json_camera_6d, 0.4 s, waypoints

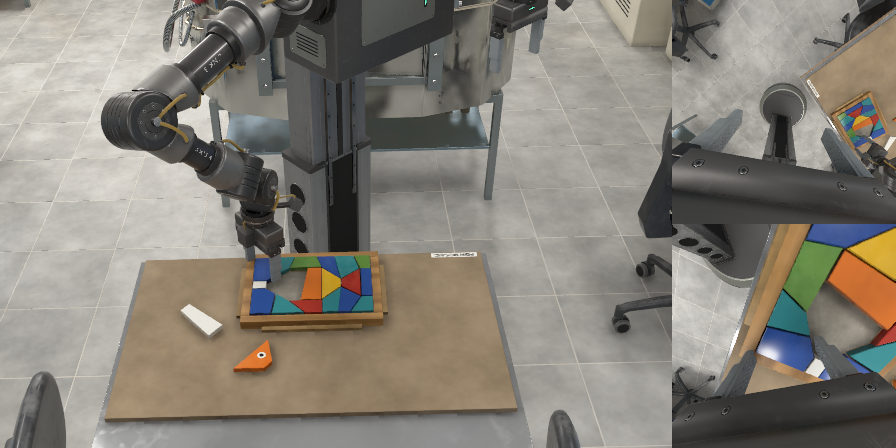R -155 87 1740, 2 79 61, 64 46 -62, 81. L 354 -332 1621, 2 79 61, -75 42 -51, 110. Base. Camera 1172, -2 -79 -61
{"right": {"position": [-0.155, 0.087, 1.740], "rotation": [0.767, -0.403, 0.500, 0.642, 0.456, -0.617], "gripper": 0.081}, "left": {"position": [0.354, -0.332, 1.621], "rotation": [0.661, 0.445, -0.604, -0.750, 0.418, -0.513], "gripper": 0.110}, "base": [0.000, 0.000, 0.000]}

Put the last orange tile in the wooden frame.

{"right": {"position": [-0.155, 0.080, 1.730], "rotation": [0.767, -0.404, 0.499, 0.641, 0.457, -0.617], "gripper": 0.081}, "left": {"position": [0.354, -0.332, 1.621], "rotation": [0.661, 0.445, -0.604, -0.750, 0.418, -0.513], "gripper": 0.110}, "base": [0.000, 0.000, 0.000]}
